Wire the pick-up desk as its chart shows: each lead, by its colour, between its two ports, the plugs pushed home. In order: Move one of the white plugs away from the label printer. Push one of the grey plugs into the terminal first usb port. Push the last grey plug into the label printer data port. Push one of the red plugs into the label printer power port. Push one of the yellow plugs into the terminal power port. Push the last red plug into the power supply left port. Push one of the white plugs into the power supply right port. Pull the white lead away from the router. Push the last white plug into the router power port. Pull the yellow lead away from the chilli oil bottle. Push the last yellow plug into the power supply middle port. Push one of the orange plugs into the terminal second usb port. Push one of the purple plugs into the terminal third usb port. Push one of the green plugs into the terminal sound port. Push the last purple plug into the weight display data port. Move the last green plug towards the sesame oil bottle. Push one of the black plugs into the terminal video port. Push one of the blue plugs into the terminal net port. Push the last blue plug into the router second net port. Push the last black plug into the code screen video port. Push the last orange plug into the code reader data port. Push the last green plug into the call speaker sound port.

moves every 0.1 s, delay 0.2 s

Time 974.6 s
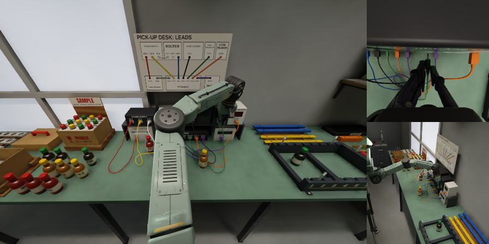C533 R556600401499598521600500503011e490556330 E500533

R500501510
R500501510
R500501511
hold
R500501507
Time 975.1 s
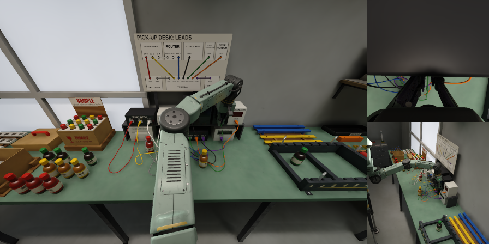C533 R556600406499598520600500502011e494557331 E500533

R500501504
R500501501
R500501500
hold
hold
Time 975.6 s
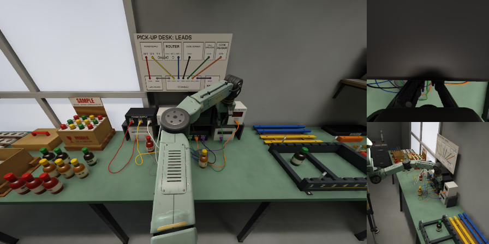C533 R556600405499598521600500502011e493557331 E500533

R500501501500500499514
R500501501500500499512
hold
hold
R500497498e499495498
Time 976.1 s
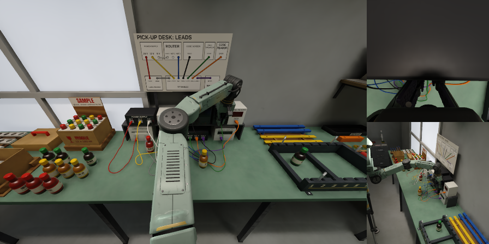C533 R556600406500598521600499502020e492557331 E500533

R500487493e497489496
R501477484500500500537
R501475471499501500500
R501479459498501500500
R500482453497500501500e479484490
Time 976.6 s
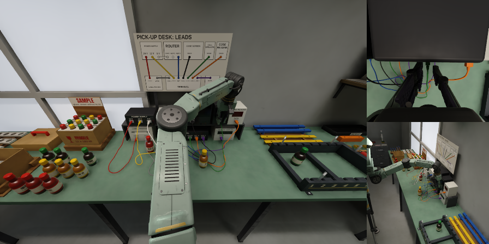C533 R557594401500598522600499502025e489552329 E500533

R500483451496500501500e481483489
R501483449496500500500e482485489
R501484450496500500500e484488490
R500486455e487489491
R500488463497500500500e491491493
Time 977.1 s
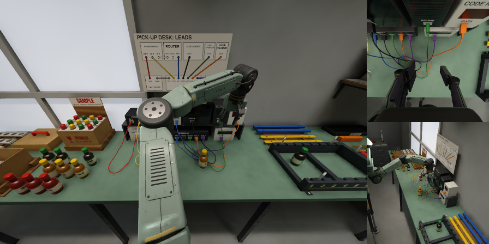C533 R557585378500598518600500502060e480545324 E500533

R500493478
hold
hold
hold
hold
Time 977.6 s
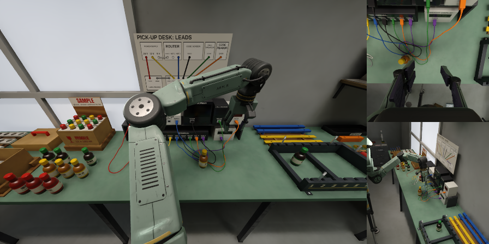C533 R557580363500599515600500502060e476542321 E500533

hold
hold
hold
hold
hold
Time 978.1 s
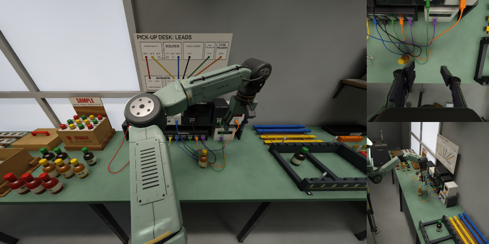C533 R557580363500599514600500501060e476542321 E500533

hold
hold
hold
hold
hold
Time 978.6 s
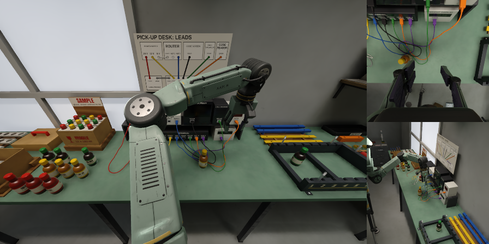C533 R557580363500599514600500501060e476542321 E500533

done
